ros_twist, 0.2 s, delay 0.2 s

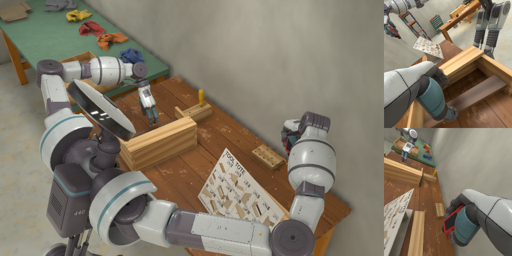R 746 -278 423, 3 2 -100, 57 82 4, 31, tips -1 32 149, 31 77 153, 9 90 155. L 576 494 184, 0 0 -100, 13 99 0, 72, tips 21 -12 153, 30 -104 155, 6 -105 154. Base. Camera -249 -894 1500, 47 58 -66, 77 -64 -1

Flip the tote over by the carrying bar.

right_twist: {linear: {x: 0.000, y: 0.000, z: 0.000}, angular: {x: 0.00, y: 0.00, z: 0.00}}
right_gripper: {position: 0.016}
right_thumb: {thumb_x: 0.000, thumb_y: 0.000, thumb_z: 0.000}
right_index: {index_x: 0.000, index_y: 0.000, index_z: 0.000}
right_middle: {middle_x: 0.000, middle_y: 0.000, middle_z: 0.000}
left_twist: {linear: {x: -0.002, y: -0.001, z: -0.126}, angular: {x: 0.00, y: 0.00, z: 0.00}}
left_gripper: {position: 0.072}
left_thumb: {thumb_x: 0.000, thumb_y: 0.000, thumb_z: 0.000}
left_index: {index_x: 0.000, index_y: 0.000, index_z: 0.000}
left_middle: {middle_x: 0.000, middle_y: 0.000, middle_z: 0.000}
cmd_vel: {linear: {x: 0.000, y: 0.000}, angular: {z: 0.00}}
